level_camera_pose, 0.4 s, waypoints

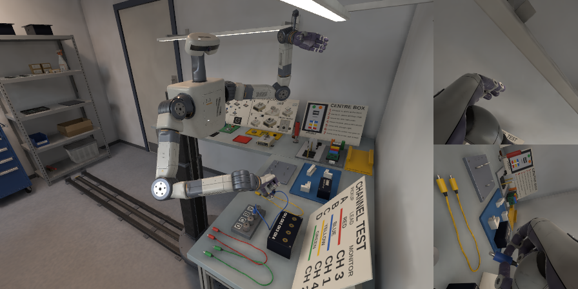R 221 599 716, 62 78 -10, 42 -22 88, 2, tips 18 34 106, 18 57 108, 7 45 63, -10 43 56, -22 42 51. L 419 0 1016, -27 14 -95, -96 -16 25, 96, tips 15 12 123, 21 -106 124, 4 -106 125, -13 -107 122, -28 -104 102. Base. Camera 722, -2 43 90, 100 6 0
R555650429562578490542478588002t500500500i500500500m500500500r500500500l500500500 L605500504473514405404484525096t500500500i500500500m500500500r500500500l500500500 B500500500

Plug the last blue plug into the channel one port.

R568651413586550489521484596000t501506497i501492496
